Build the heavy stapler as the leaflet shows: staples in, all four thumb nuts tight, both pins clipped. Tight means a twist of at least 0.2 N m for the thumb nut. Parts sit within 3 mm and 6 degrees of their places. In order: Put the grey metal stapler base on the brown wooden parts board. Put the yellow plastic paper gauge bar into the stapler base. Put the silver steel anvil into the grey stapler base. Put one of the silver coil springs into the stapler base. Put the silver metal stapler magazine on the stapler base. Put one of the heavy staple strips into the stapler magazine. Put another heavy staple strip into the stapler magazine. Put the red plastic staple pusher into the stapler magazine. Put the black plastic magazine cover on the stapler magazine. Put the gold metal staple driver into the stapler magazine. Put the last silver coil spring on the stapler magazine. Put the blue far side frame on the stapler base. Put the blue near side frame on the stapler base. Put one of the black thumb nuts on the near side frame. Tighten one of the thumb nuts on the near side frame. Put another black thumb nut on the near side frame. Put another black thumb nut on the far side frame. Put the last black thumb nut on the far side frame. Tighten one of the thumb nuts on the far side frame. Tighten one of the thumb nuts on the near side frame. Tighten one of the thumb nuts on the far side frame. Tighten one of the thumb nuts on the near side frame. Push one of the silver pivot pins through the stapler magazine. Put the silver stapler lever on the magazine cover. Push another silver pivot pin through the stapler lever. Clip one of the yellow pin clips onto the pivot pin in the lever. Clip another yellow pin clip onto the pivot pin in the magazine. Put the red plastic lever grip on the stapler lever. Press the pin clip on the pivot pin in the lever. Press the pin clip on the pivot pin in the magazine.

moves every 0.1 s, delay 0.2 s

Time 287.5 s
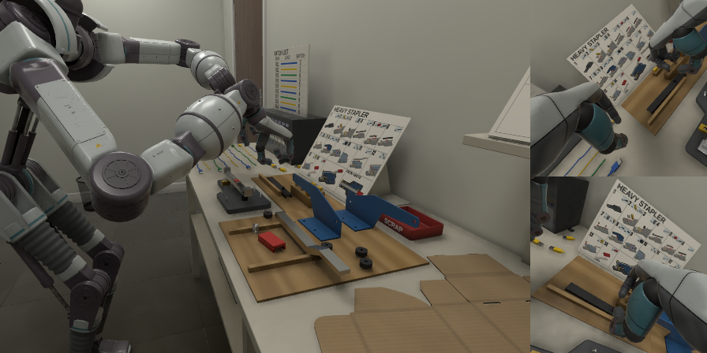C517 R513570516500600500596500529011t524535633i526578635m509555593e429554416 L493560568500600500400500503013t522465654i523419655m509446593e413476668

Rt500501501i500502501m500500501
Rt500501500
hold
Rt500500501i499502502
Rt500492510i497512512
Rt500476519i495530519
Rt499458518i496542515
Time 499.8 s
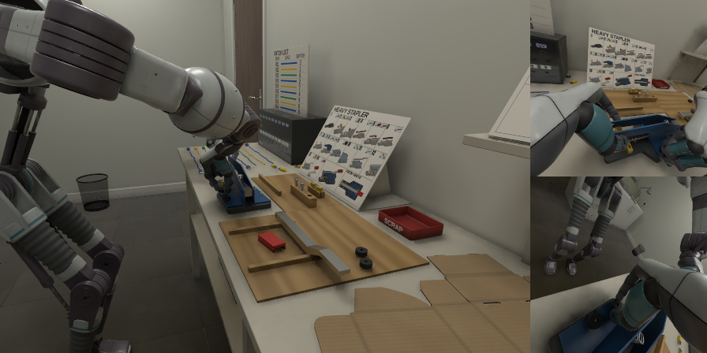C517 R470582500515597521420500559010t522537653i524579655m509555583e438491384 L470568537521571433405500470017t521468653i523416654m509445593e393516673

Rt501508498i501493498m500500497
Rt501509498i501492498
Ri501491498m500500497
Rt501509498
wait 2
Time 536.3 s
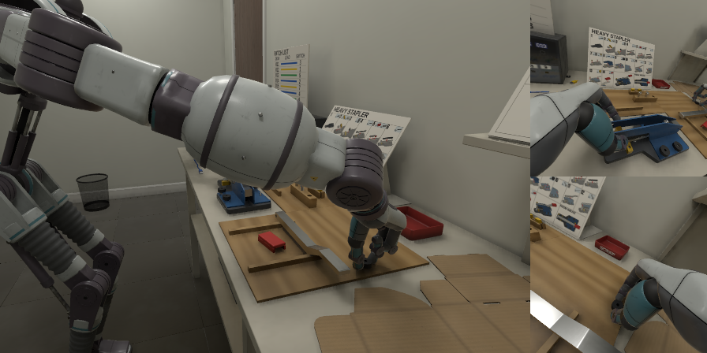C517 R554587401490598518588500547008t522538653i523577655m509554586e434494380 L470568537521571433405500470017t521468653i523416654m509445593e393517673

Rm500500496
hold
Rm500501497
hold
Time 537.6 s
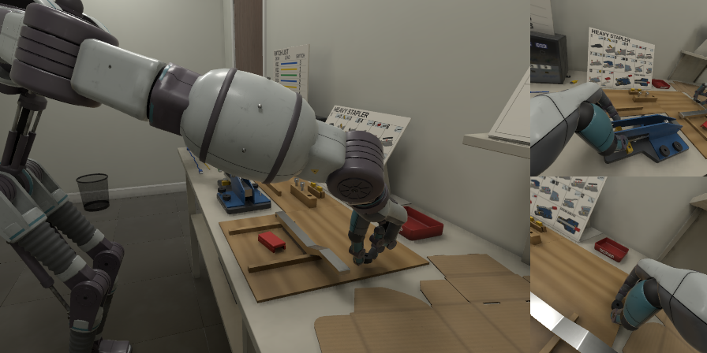C517 R555584401490598518588500547008t522538653i523577655m509556579e433493380 L470568537521571433405500470017t521468653i523416654m509445593e393517673

R500492499
R499496500
R500496500
hold
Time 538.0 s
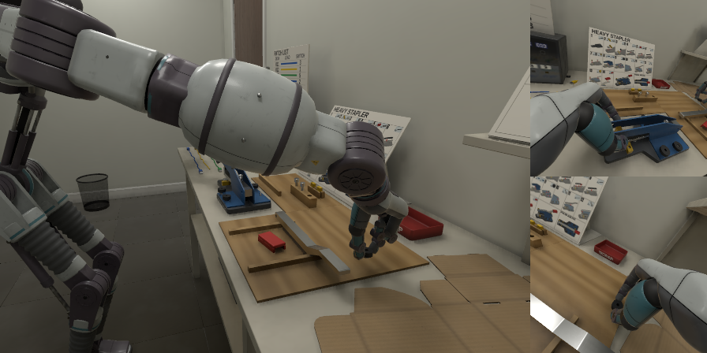C517 R554581401490598518588500547008t522538653i523577655m509556579e433491379 L470569537521571433405500470017t521468653i523416654m509445593e393516673

R500499500
hold
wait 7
R499494502
R498487505
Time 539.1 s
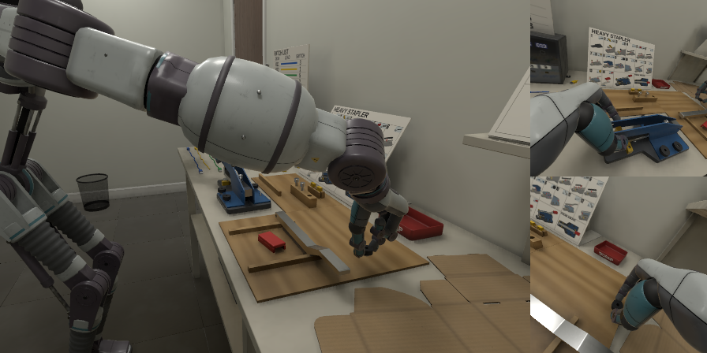C517 R554580401490598518588500547008t522538653i523577655m509556579e432490379 L470568537521571433405500470017t521468653i523416654m509445593e393516673

R496475510
R494469515
R491472519501494500500
R488483523501488501500e500492499
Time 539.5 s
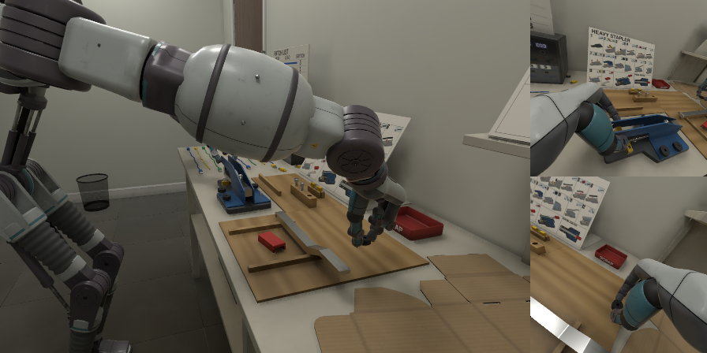C517 R553573404491598518588500547008t522538653i523577655m509556579e431487377 L470568537521571433405500470017t521468653i523416654m509445593e393516673

R486494525500483501500
R486497527500482500500
R485498528500482500500
R484498529501482501500
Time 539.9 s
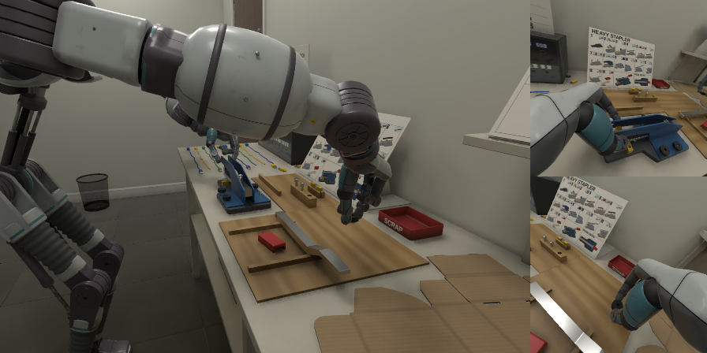C517 R548567413488598516579500561008t522538653i523577655m509556579e429484375 L470569537521571433405500470017t521468653i523416654m509445593e393517673

R484497529501482501500e508500507
R484498529500482501500
R485498528500482501500
R486499527500482501500
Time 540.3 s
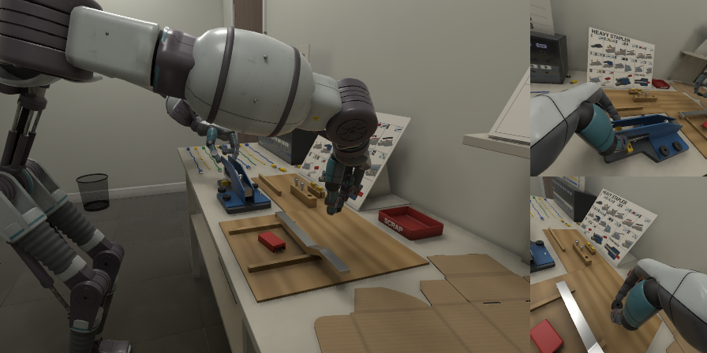C517 R542566425484598513562500579008t522538653i523577655m509556579e431484377 L470568537521571433405500470017t521468653i523416654m509445593e393516673

R486499526501482501500
R485498527501482501500e511499510
R484499527500482501500
R485498527500482500500
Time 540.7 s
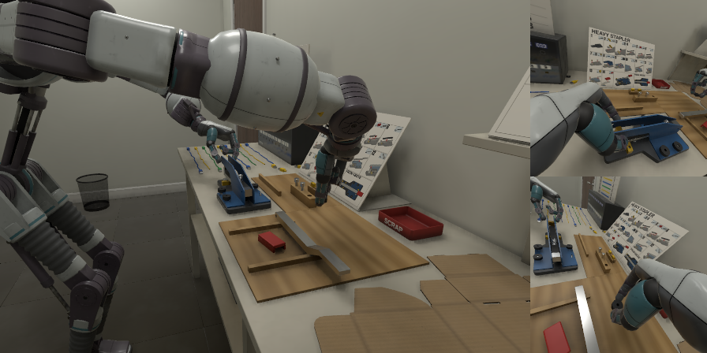C517 R536565436481598509540500592008t522538653i523577655m509556579e434485380 L470568537521571433405500470017t521468653i523416654m509445593e393516673

R485498527500483500500
R484498527500483501500
R483498528500482501500e512498513
R484498529500482501500
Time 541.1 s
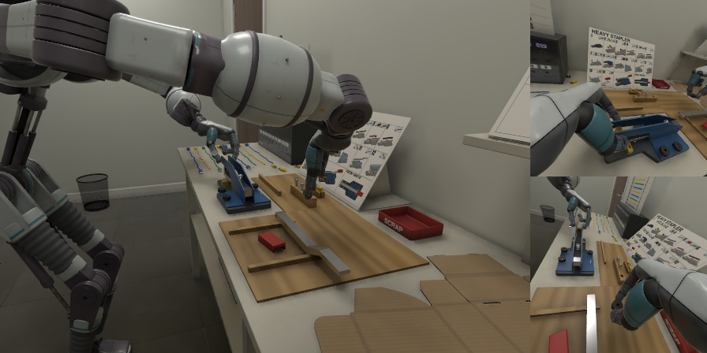C517 R530565446480598503516500599008t522538653i523577655m509556579e438485383 L470568537521571433405500470017t521468653i523416654m509445593e393517673

R484497528500482500500
R483499528500482501500
R483498526500483501500e512498513
R484498527500483501500
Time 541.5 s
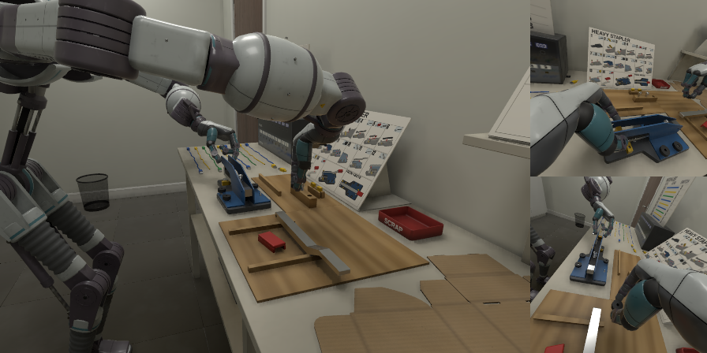C517 R523564458480598498490500600008t522538653i523577655m509556579e443485388 L470569537521571433405500470017t521468653i523416654m509445593e393516673

R484498527500482500500
R485498529500482500500
R484498528500482501500e513498518
R484498527500482501500
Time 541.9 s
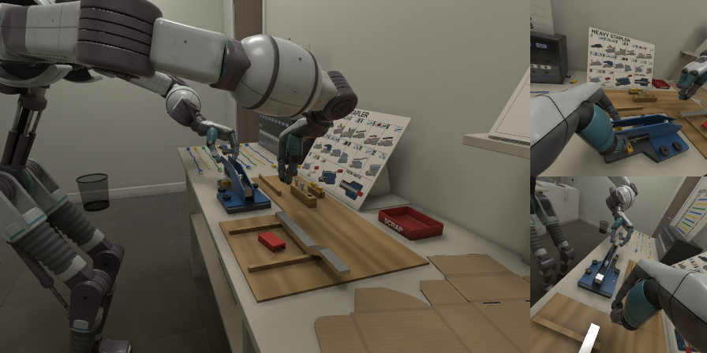C517 R517563468481598493466500594008t522538653i523577655m509556579e447484393 L470568537521571433405500470017t521468653i523416654m509445593e393517673

R484497527500483500500
R484498527500483500500e513498519
R485501526500485501500
R486505525500488501500
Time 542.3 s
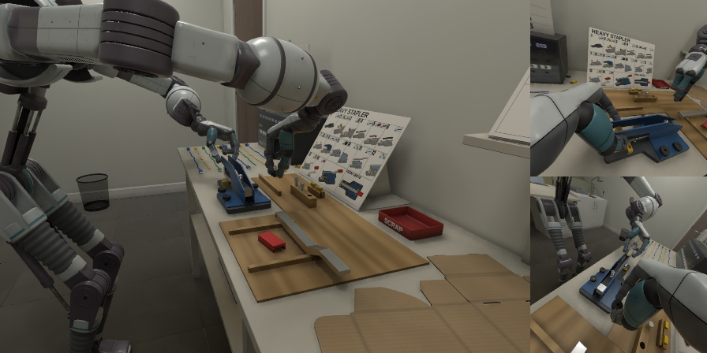C517 R510562480483598489444500583008t522538653i523577655m509556579e452484400 L470568537521571433405500470017t521468653i523416654m509445593e393516673

R488511521500493501500
R490513517500497500500
R491516514e503505506
R490516513
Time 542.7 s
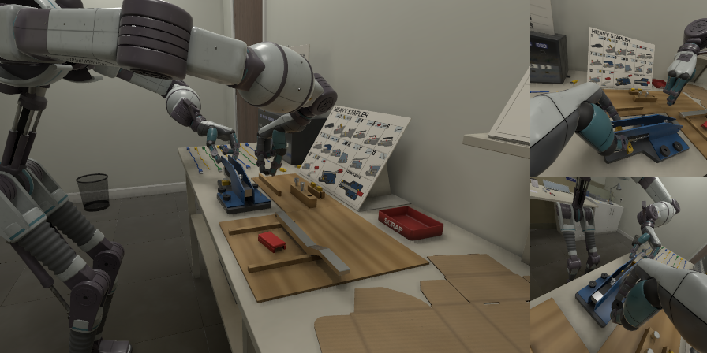C517 R505565489484598486432500574008t522538653i523577655m509556579e457485407 L470568537521571433405500470017t521468653i523416654m509445593e393516673

R491516513
R491516512
R495514509
R497511505
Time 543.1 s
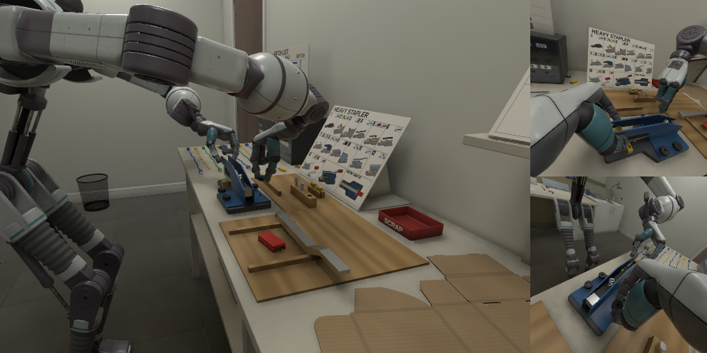C517 R501571494484598486432500573008t522538653i523577655m509556579e458488409 L470568537521571433405500470017t521468653i523416654m509445593e393516673

R499510502
R500509501
R500509501e501501503
R500508501
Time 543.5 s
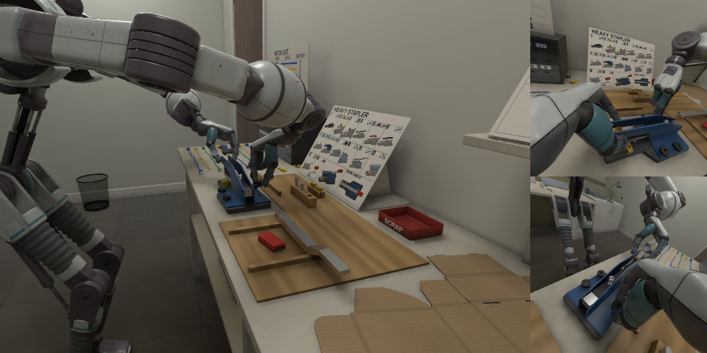C517 R500576496484598486432500574008t522538653i523577655m509556579e458491411 L470568537521571433405500470017t521468653i523416654m509445593e393516673

R500506500
R500504499
R500502499
hold
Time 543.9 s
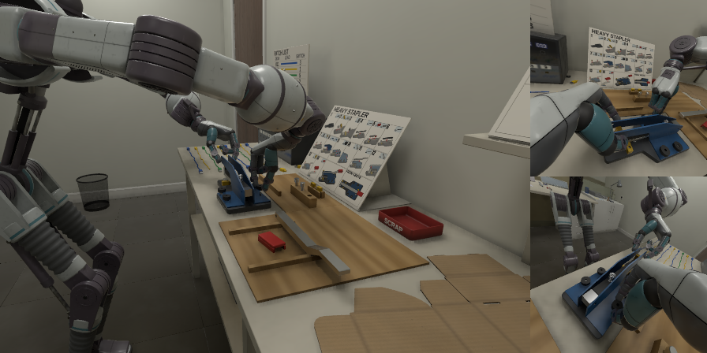C517 R500579497484598486432500574008t522538653i523577655m509556579e459491412 L470569537521571433405500470017t521468653i523416654m509445593e393516673

hold
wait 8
R500501500
R500502501
R500502501
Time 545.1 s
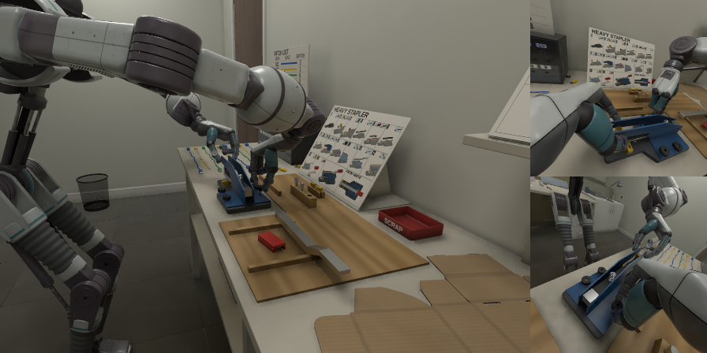C517 R500579496484598486432500574008t522538653i523577655m509556579e459492411 L470568537521571433405500470017t521468653i523416654m509445593e393516673

R500502500
R500502500
R500503500
R501503500
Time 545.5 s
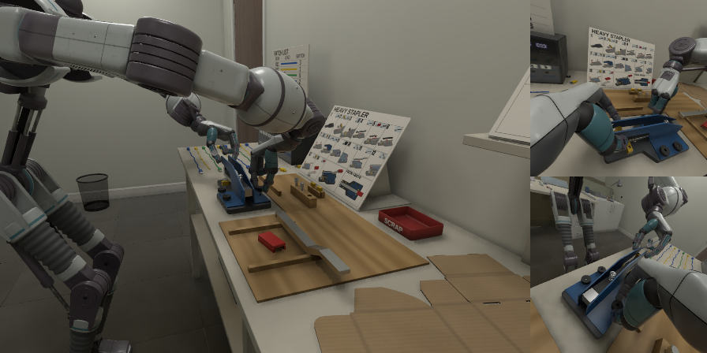C517 R500580497484598486432500574008t522538653i523577655m509556579e459492412 L470568537521571433405500470017t521468653i523416654m509445593e393516673

R501503499t501506499i501493498
R500504500
R500503500
R500502500
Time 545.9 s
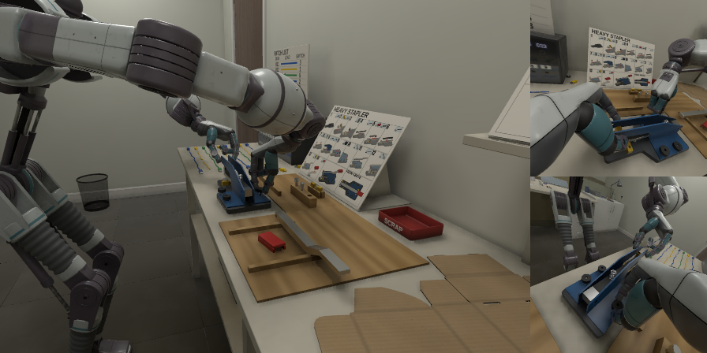C517 R500581496484598486432500574009t522537653i523577655m509556579e459493412 L470568537521571433405500470017t521468653i523416654m509445593e393516673

R500502500
hold
hold
hold
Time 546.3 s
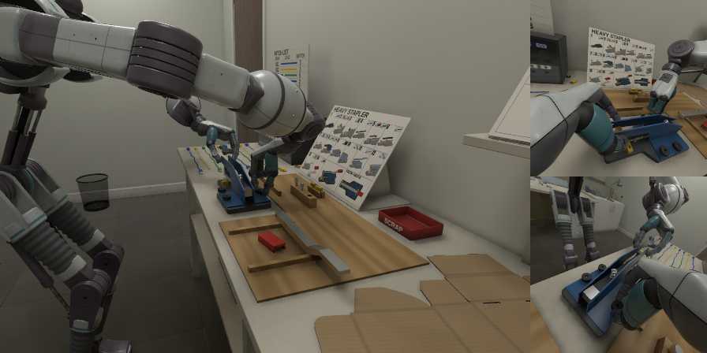C517 R500583497485598486432500574009t522537653i524577654m509556579e459493412 L470568537521571433405500470017t521468653i523416654m509445593e393516673

R500501500
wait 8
R500500500500502500500t501509498i501492498
R500500501500505500500t501512497i501489497
R500501500500509500500
R500501500500512500500
